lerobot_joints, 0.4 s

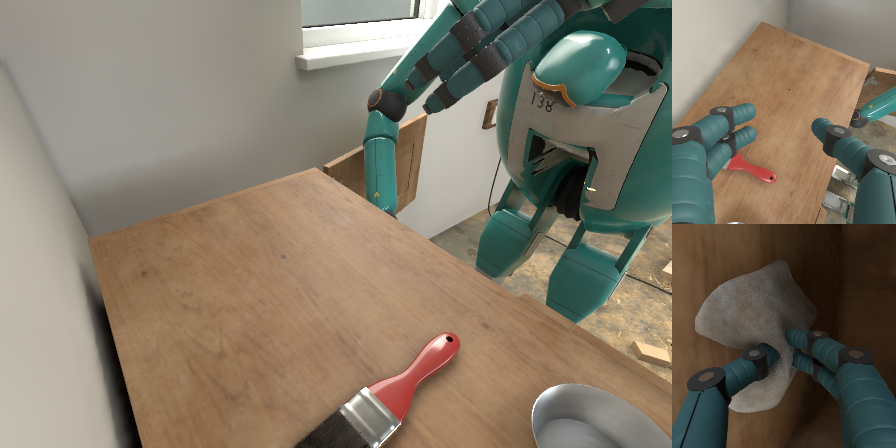R joints 34 35 -67 74 -29 -29 101, 495 -165 571, 74 21 -64, 65 1 76, 4, tips 0 -10 144, 12 9 146, -12 13 145. L joints 83 59 -46 108 -89 63 -89, 514 34 1094, 30 -64 -71, -91 -42 -1, 49, tips 0 33 145, 12 -32 147, -12 -32 147. Torso joints 466. Camera 772 231 1163, -48 -66 -57, -81 59 0
{"right_j1.pos": 34.1, "right_j2.pos": 35.4, "right_j3.pos": -67.0, "right_j4.pos": 74.3, "right_j5.pos": -28.5, "right_j6.pos": -29.4, "right_j7.pos": 101.1, "right_grip.pos": 4, "right_thumb_x.pos": 0.0, "right_thumb_y.pos": -10.4, "right_thumb_z.pos": 143.7, "right_index_x.pos": 11.5, "right_index_y.pos": 9.0, "right_index_z.pos": 146.3, "right_middle_x.pos": -11.5, "right_middle_y.pos": 13.4, "right_middle_z.pos": 145.1, "left_j1.pos": 83.1, "left_j2.pos": 58.7, "left_j3.pos": -46.3, "left_j4.pos": 107.7, "left_j5.pos": -88.5, "left_j6.pos": 63.4, "left_j7.pos": -89.0, "left_grip.pos": 39, "left_thumb_x.pos": 0.0, "left_thumb_y.pos": 33.5, "left_thumb_z.pos": 145.4, "left_index_x.pos": 11.5, "left_index_y.pos": -32.4, "left_index_z.pos": 146.9, "left_middle_x.pos": -11.5, "left_middle_y.pos": -32.5, "left_middle_z.pos": 146.7, "t1.pos": 466.5}

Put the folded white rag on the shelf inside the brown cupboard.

{"right_j1.pos": 39.8, "right_j2.pos": 37.0, "right_j3.pos": -76.5, "right_j4.pos": 73.7, "right_j5.pos": -6.8, "right_j6.pos": -29.1, "right_j7.pos": 94.2, "right_grip.pos": 0, "right_thumb_x.pos": 0.0, "right_thumb_y.pos": 10.6, "right_thumb_z.pos": 132.6, "right_index_x.pos": 11.5, "right_index_y.pos": -9.7, "right_index_z.pos": 137.4, "right_middle_x.pos": -11.5, "right_middle_y.pos": -0.6, "right_middle_z.pos": 139.3, "left_j1.pos": 83.1, "left_j2.pos": 58.7, "left_j3.pos": -46.3, "left_j4.pos": 107.7, "left_j5.pos": -88.5, "left_j6.pos": 63.4, "left_j7.pos": -89.0, "left_grip.pos": 39, "left_thumb_x.pos": 0.0, "left_thumb_y.pos": 33.9, "left_thumb_z.pos": 145.3, "left_index_x.pos": 11.5, "left_index_y.pos": -33.1, "left_index_z.pos": 146.8, "left_middle_x.pos": -11.5, "left_middle_y.pos": -32.9, "left_middle_z.pos": 146.6, "t1.pos": 466.5}
